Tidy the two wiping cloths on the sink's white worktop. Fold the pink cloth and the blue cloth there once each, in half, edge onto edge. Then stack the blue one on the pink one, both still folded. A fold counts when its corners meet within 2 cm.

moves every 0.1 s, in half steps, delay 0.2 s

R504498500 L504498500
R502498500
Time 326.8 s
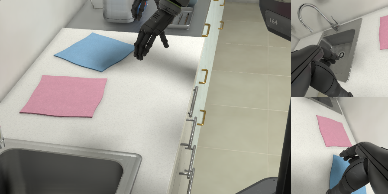C534 R496677655500600500418500443081t513490603i518589604m503590605r489590602l476588586e564582693 L500660553500600500582500557080t513510603i518411604m503410605r489410602l476412586e584602527

R492498499496502504500
R474496498487506509500
R452496498479512516500
R428496499468516524500
R408498503462524531500
R387504506455530535500e465614566
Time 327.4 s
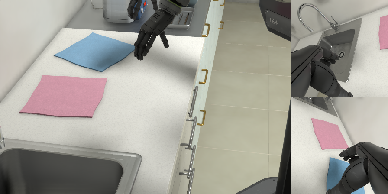C534 R491677654495600493416492447081t513490603i518589604m503590605r489590602l476588586e563585695 L500660553500600500582500557080t513510603i518411604m503410605r489410602l476412586e584602527

R371516506455538537500e453636561
R359530504455544535500e438658550
R354550495460550529500e424674528
R353572479464554521500e411682503
R359590451473554512500e394682468
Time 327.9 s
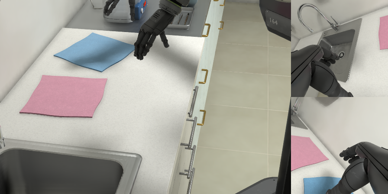C534 R467679655470590469412461472081t513490603i518589604m503590605r489590602l476588586e557607707 L500660553500600500582500557080t513510603i518411604m503410605r489410602l476412586e584602527

R370602416482550501500e383676433
R387604379493544491500e375654396
R407598343501536482500e378630366
R432578310512526475500e380596339
R456552288520514471500e387564319
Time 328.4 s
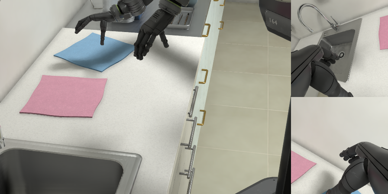C534 R440697643456584467410456509081t513490603i518589604m503590605r489590602l476588586e537640702 L500660553500600500582500557080t513510603i518411604m503410605r489410602l476412586e584602527

R479526278526504470500e404536310
R500500281530496470500e420510310
R517476295532492474500e437486317
R530460316532488478500e456474334
R534450342529488482500e471462351 L504498500
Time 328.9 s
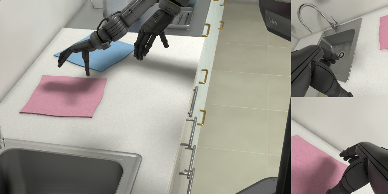C534 R432706604471594482404473510081t513490603i518589604m503590605r490590602l476588586e517653670 L500660553500600500582500557080t513510603i518411604m503410605r489410602l476412586e584601527

R536450372525488486500e483464376
R531456402521490490500e493468403
R525466434515492493500e497474432
R517478463e499486458
hold
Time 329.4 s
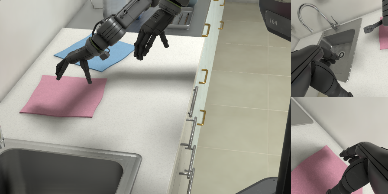C534 R438698577483599497401483499081t513490603i518589604m503590605r490590602l476588586e511647644 L500660553500600500582500557080t513510603i518411604m503410605r489410602l476412586e584601527

hold
hold
hold
hold
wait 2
R508496501
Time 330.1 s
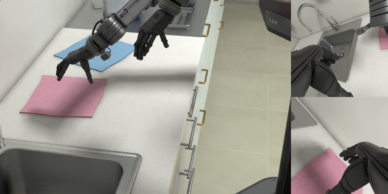C534 R439697574484599500401484497081t513490603i518589604m503590605r489590602l476588586e510645639 L500660553500600500582500557080t513510603i518411604m503410605r489410602l476412586e584601527

hold
hold
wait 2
R504502498t500503501i500497501m500497500r500497500l500498501 L500516476502508502500t500497501i500503501m500503500r500503500l500502501e500530470
R504508498t500509501i500491501m500491500r500491500l500494503 L498534450504516502500t500492501i500509501m500509500r500509500l500506503e506546444
R504516498t500505501i500495501m500499500r500494500l500496502 L494556417504524504500t500495501i500505501m500501500r500506500l500504502
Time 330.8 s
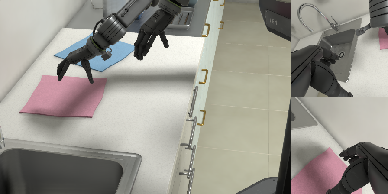C534 R440696574484599500401484497081t513490603i518589604m503590605r489590602l476588586e510645640 L500660553500600500582500557080t513510603i518411604m503410605r489410602l476412586e584601527

R502522498t500519503i500491502m500494501r500494500l500495502 L490570395506530504500t500481503i500509502m500506501r500506500l500505502
R504526498t500503500i500498500m500496500l500501500 L489578385506534504500t500497500i500502500m500504500l500499500
R504526500t500501499i500498499r500497500l500498501 L489582381506536504500t500499499i500502499r500503500l500502501
R504526500m500497499 L489584379506536506500m500503499
R504526502t500507500i500497500m500497500 L489584377508536507500t500493500i500503500m500503500
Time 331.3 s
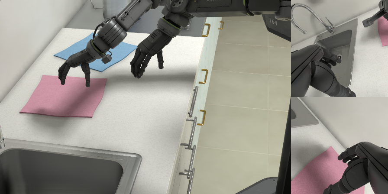C534 R440700574484599500401484497063t513504606i518579607m503582606r490581602l476582589e511647639 L498670539499600503590500543063t513496606i518422607m503419606r490419602l476418589e587611514

R504526500t500499500i500499500m500499500l500498501 L489584377508536507500t501476499i500512501m500508500
R504526500l500499501 L489584377508536507500t500502500i500499500m500500501l501502501
R504526498i500501500 L489580381506536506500i500496499m500498500
R504524500i500501500 L488576389506534506500l500501500
R502520500 L491566403504528506500
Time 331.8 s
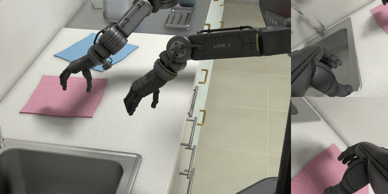C534 R440705574484599500401484497063t513502605i518577605m503578605r490579602l476580590e511649638 L495686516498600508598501520047t513486605i518428606m503425606r490420602l477420590e592628502

R502516502 L494554421504522506500l500499500
L500536450502514504500
hold
L505508492
R504498500
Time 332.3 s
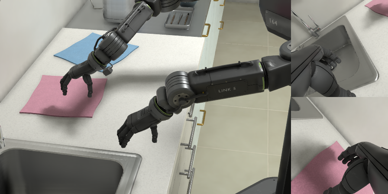C534 R440709574484599500401484497066t513500605i518578605m503579605r490579602l476579590e511652637 L492698498497599512600503501065t513500605i518422605m503422605r490420602l477420590e590644504

hold
hold
hold
R504502500
R504506500
R502510500
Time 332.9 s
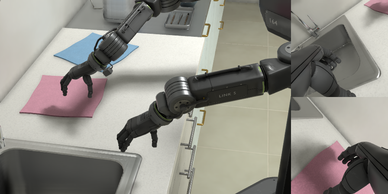C534 R440710574484599500401484497066t513500605i518578605m503579605r490579602l476579590e512652637 L492700497496599512600504500065t513500605i518422605m503422605r490420602l477420590e590646505

R502512500
R502514500
R502514498
R502514498
R504514498
